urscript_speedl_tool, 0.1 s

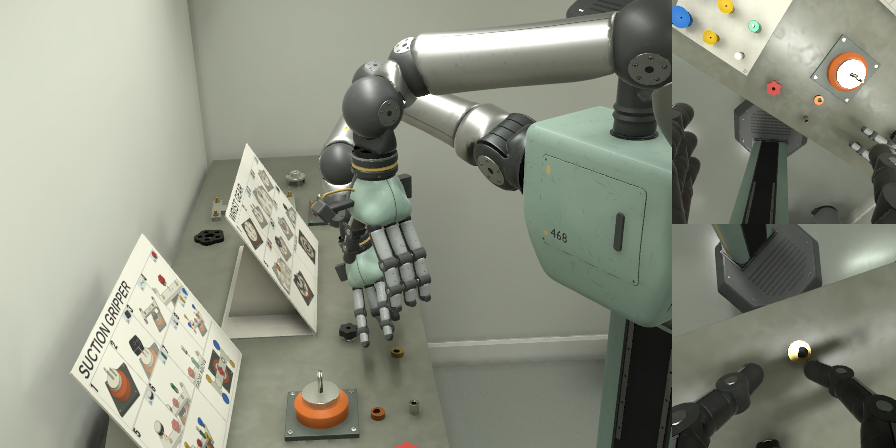R 66 762 1256, 37 91 -18, -26 -9 -96, 30, tips 0 -25 145, 23 103 129, 0 23 147, -23 103 129. L 34 501 946, 0 100 0, -51 0 86, 126, tips 0 76 145, 23 -74 147, 0 -74 147, -23 -74 147. Base. Camera 826, -2 41 91, 100 5 0

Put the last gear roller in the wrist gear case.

speedl(in_tool([0.010, 0.028, 0.007, -0.01, 0.01, 0.03]), a=5) # right
rq_move(195) # right
set_thumb([0.000, 0.000, 0.000]) # right
set_index([0.000, 0.000, 0.000]) # right
set_middle([0.000, 0.000, 0.000]) # right
set_ring([0.000, 0.000, 0.000]) # right
speedl(in_tool([0.000, 0.000, 0.000, 0.00, 0.00, 0.00]), a=5) # left
rq_move(0) # left
set_thumb([0.000, 0.000, 0.000]) # left
set_index([0.000, 0.000, 0.000]) # left
set_middle([0.000, 0.000, 0.000]) # left
set_ring([0.000, 0.000, 0.000]) # left
set_base([0.000, 0.000, 0.00])
